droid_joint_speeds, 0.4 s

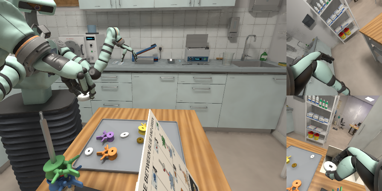R joints -4 73 59 94 118 -118 66, 346 -604 1164, 21 35 -91, 85 -52 -1, 16, tips 13 20 104, 13 58 105, 5 37 53. L joints 65 -15 25 108 42 -160 54, 535 166 1108, 0 0 -100, -100 0 0, 81, tips 13 10 103, 18 -89 104, 3 -90 105. Torso joints 270. Base. Camera 417 -988 1305, 17 91 -37, 98 -19 -1

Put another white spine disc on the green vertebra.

[-0.24, 0.19, 0.45, -0.46, 0.39, -0.36, -0.20, 0.99, 0.000, 0.000, 0.000, 0.000, 0.000, 0.000, 0.000, 0.000, 0.000, 0.00, 0.00, 0.00, 0.00, 0.00, 0.00, 0.00, 0.00, 0.000, 0.000, 0.000, 0.000, 0.000, 0.000, 0.000, 0.000, 0.000, 0.000, 0.000, 0.000, 0.000]
